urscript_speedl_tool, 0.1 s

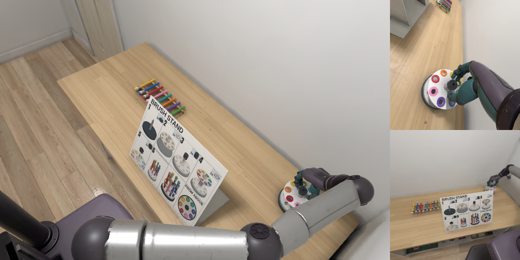R 386 891 431, 1 100 0, -37 0 93, 38, tips 14 20 124, 24 73 126, 6 73 125, -10 40 66, -22 39 60. Base. Camera 1836, 0 79 62, 100 0 0

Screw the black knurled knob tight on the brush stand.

speedl(in_tool([0.000, 0.000, 0.000, 0.00, 0.00, 0.00]), a=5)
rq_move(154)
set_thumb([0.000, 0.000, 0.000])
set_index([0.000, 0.000, 0.000])
set_middle([0.000, 0.000, 0.000])
set_ring([0.000, 0.000, 0.000])
set_little([0.000, 0.000, 0.000])
set_base([0.000, 0.000, 0.00])
